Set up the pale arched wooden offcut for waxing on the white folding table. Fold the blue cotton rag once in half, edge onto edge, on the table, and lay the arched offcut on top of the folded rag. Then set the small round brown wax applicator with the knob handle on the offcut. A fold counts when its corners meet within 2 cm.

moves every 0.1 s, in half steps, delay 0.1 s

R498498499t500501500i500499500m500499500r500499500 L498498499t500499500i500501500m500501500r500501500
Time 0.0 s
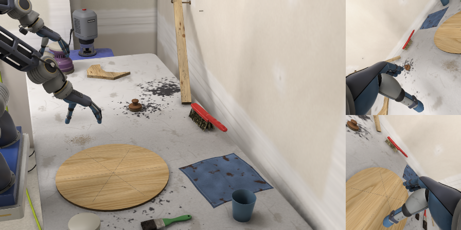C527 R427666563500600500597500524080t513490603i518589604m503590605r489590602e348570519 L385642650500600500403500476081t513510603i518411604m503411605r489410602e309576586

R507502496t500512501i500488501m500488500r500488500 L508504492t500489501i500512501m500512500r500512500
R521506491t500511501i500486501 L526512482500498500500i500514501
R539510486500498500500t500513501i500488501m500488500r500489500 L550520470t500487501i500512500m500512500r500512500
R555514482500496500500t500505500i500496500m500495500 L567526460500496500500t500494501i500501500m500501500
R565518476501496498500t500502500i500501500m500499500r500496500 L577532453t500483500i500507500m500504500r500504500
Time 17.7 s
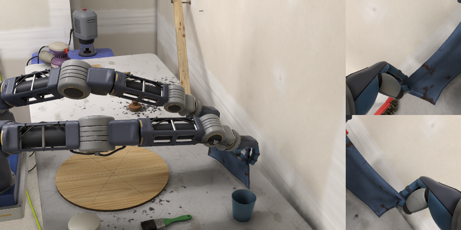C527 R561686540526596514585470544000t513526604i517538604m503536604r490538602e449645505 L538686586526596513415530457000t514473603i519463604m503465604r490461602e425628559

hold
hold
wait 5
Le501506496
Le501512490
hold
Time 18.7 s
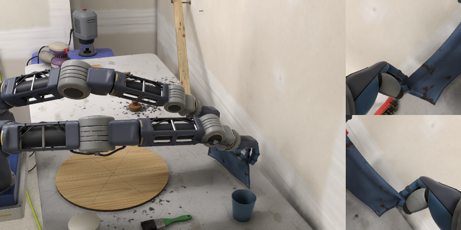C527 R561686540526596514585470544000t513526604i517538604m504536604r490538602e449645505 L538686586527596513415530457000t514473603i519463604m503465604r490461602e425628558

Le501514488
R492506498 L492506500
R485522494 L484522491
R474532489501500498500 L474532489501500498500
R465538484502500494500 L467538485504500495500
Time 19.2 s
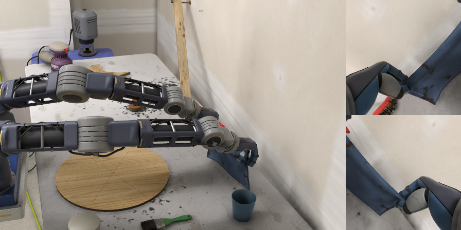C527 R560688540526596513585470543000t513526604i517538604m504536604r490538602e448644502 L537688585526596513415529457000t514473603i519463604m503465604r490461602e424630554

R460540481505500491500 L462540481505500491500
R458540480507500489500 L458542478505500489500
R456540480507500489500 L456540480505500489500
R454542477505498489500 L456540478507500489500
R456540480505498491500 L458540480507498489500
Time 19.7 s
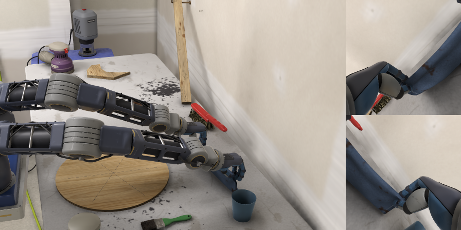C527 R550700535534592517583462542000t513526604i517538604m504536604r490538602e443638487 L527700580534593517417538458000t514473603i519463604m503465604r490461602e419632541

R458536480505500491500 L458538480505498491500
R461532483504500493500 L460534481504500493500
R463530482e492494485 L463528482
R467526485e494492492 L469524485501500498500
R472520488e494496490 L472520488
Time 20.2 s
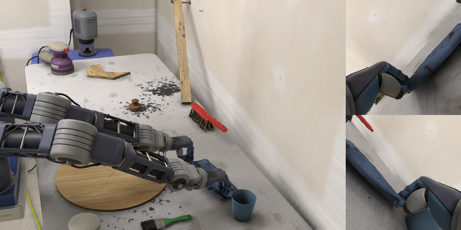C527 R540710529540589521579455541000t513526604i517538604m504536604r490538602e439636480 L517710575540589521420545460000t514473603i519463604m503465604r490461602e412640527

R482512491 L479516492
R491504495
hold
R498498501
hold
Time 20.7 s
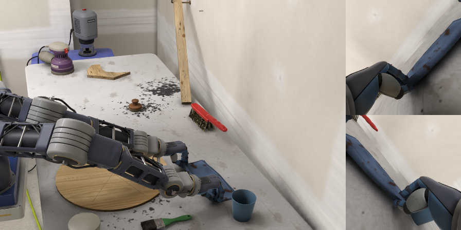C527 R536713527540589521579455541000t513526604i517538604m504536604r490538602e438635478 L513713573540589521421545459000t514473603i519463604m503465604r490461602e410642524

hold
L498498499
R498496501501500498500
hold
R498498499
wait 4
Le504492507
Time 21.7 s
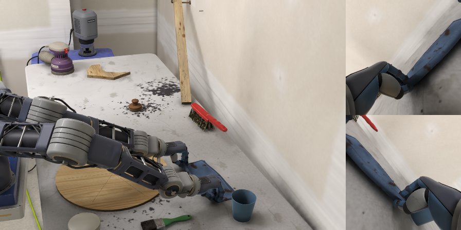C527 R536713527541589521579454541000t513526604i517538604m504536604r490538602e438635478 L513713573540589521421545459000t514473603i519463604m503465604r490461602e410642524

hold
hold
Rt501511496i499494497m500499499r500502501 Lt500491498i498504498m500498500r499497501e504492507
Rt500502499i501507502m499511502r499508501 Lt499507503i501486504m499480505r498484504
Rt500490501i501523502m500523502r498521502 Lt499526503i501461504m499457505r498461503
